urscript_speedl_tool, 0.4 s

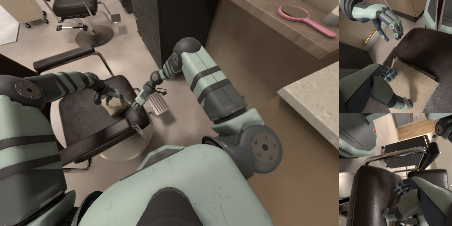R -179 591 331, -49 87 5, -40 -17 -90, 50, tips 12 8 104, 18 70 105, 3 70 105, -11 71 102. L -329 588 350, -36 92 -16, -79 -39 -48, 66, tips 13 0 105, 17 -78 106, 4 -78 106, -11 -79 102. Camera 632, 0 90 43, 100 0 0

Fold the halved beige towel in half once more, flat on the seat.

speedl(in_tool([0.000, 0.000, 0.000, 0.00, 0.00, 0.00]), a=5) # right
rq_move(96) # right
set_thumb([0.000, 0.000, 0.000]) # right
set_index([0.000, 0.000, 0.000]) # right
set_middle([0.000, 0.000, 0.000]) # right
set_ring([0.000, 0.000, 0.000]) # right
speedl(in_tool([-0.022, 0.045, -0.065, 0.00, 0.00, 0.00]), a=5) # left
rq_move(48) # left
set_thumb([0.000, 0.000, 0.000]) # left
set_index([0.000, -0.003, 0.000]) # left
set_middle([0.000, 0.000, 0.000]) # left
set_ring([0.000, 0.000, 0.000]) # left
